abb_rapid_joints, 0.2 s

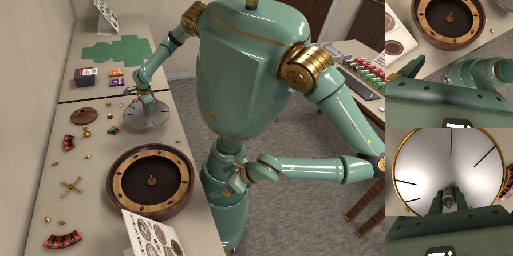R joints -30 53 -2 116 70 -89 58, 217 -407 930, 0 0 -100, -18 -98 0, 28. L joints -18 58 -20 132 72 -55 -13, 267 193 1026, 27 -58 -77, -90 -43 0, 110. Torso joints 529. Base. Camera 669 512 1754, -47 -56 -68, -78 62 3
T_ROB_R: MoveAbsJ [-29.6,52.7,-1.8,115.5,69.9,-89.4,58.4], vmax, fine, tool0;
T_ROB_R: g_MoveTo 27.6;
T_ROB_L: MoveAbsJ [-18.1,58.1,-19.9,131.8,72.3,-55.5,-12.8], vmax, fine, tool0;
T_ROB_L: g_MoveTo 110.0;
Set_torso [528.7];
Set_base [0.0,0.0,0.0];

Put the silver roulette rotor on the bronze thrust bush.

T_ROB_R: MoveAbsJ [-24.3,53.8,-5.3,120.0,73.5,-96.7,65.4], vmax, fine, tool0;
T_ROB_R: g_MoveTo 0.2;
T_ROB_L: MoveAbsJ [-18.2,58.2,-19.8,131.8,72.5,-55.3,-12.9], vmax, fine, tool0;
Set_base [0.0,-0.1,0.0];
